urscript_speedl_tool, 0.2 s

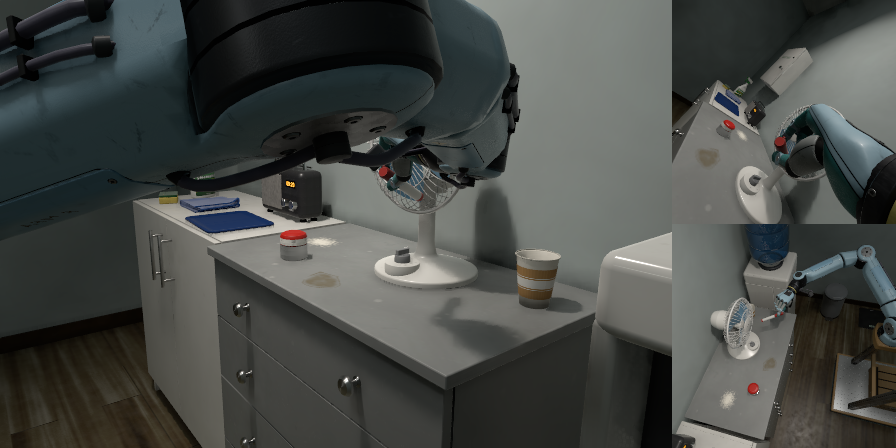R 82 97 786, -11 69 71, -29 -71 64, 4, tips 15 33 124, 17 59 125, 7 45 63, -10 43 56, -22 42 50. Camera 477, 0 22 98, 100 1 0

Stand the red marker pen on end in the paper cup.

speedl(in_tool([-0.096, 0.001, -0.044, -0.03, 0.06, 0.70]), a=5)
rq_move(255)
set_thumb([-0.002, -0.010, 0.005])
set_index([-0.005, 0.008, 0.005])
set_middle([0.000, 0.000, 0.000])
set_ring([0.000, 0.000, 0.000])
set_little([0.000, 0.000, 0.000])
